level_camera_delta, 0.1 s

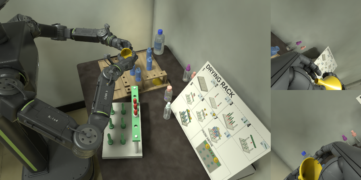R -51 655 819, -13 21 97, 99 0 14, 51, tips 12 7 105, 20 71 105, 5 71 105, -8 34 50, -18 34 45. L -59 666 875, 17 -21 -96, -97 -21 -13, 19, tips 13 -23 105, 20 -55 105, 5 -56 106, -8 -33 56, -18 -33 50. Base. Camera 875, -1 75 67, 100 1 0

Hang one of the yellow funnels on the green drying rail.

R502496482500500500485t501505500i500497500m500497500r500500500l500500500 L500500500500500500499t500500500i500500500m500500500r500500500l500500500 B500500500
